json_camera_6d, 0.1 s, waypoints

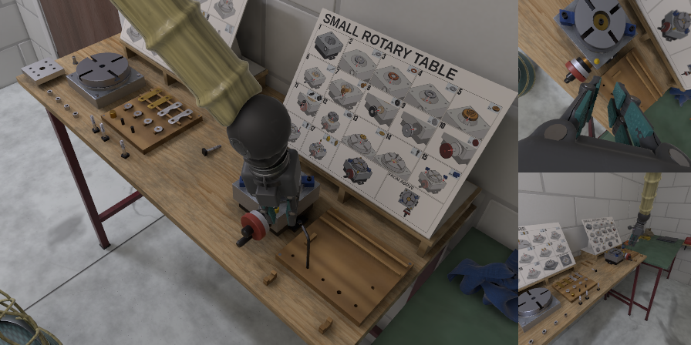R 40 61 825, 18 53 83, 97 6 -24, 24. Base. Camera 1650, 0 -70 -71
{"arm": {"position": [0.040, 0.061, 0.825], "rotation": [0.175, -0.846, 0.504, 0.969, 0.056, -0.241], "gripper": 0.024}, "base": [0.000, 0.000, 0.000]}

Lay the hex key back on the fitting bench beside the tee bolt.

{"arm": {"position": [0.041, 0.069, 0.818], "rotation": [0.285, -0.878, 0.385, 0.928, 0.153, -0.339], "gripper": 0.024}, "base": [0.000, 0.000, 0.000]}
